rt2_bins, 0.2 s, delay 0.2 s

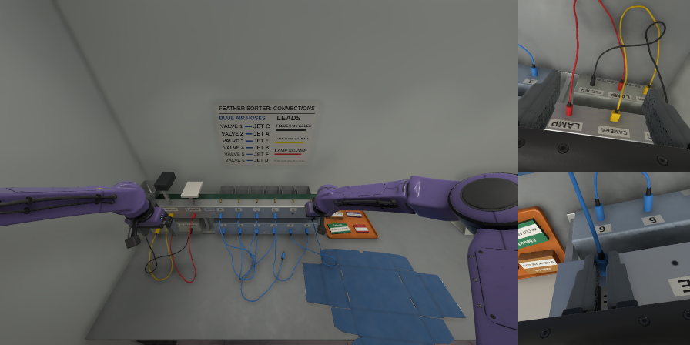R 607 -232 174, 37 0 -93, 0 100 0, 13. L 480 341 258, 17 0 -99, 0 100 0, 94. Base. Head 0 38. Camera 134 0 787, 79 0 -62, 0 -100 0

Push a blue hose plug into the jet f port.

0 130 128 128 128 128 128 255 128 128 128 128 128 128 0 128 128 128 128 128
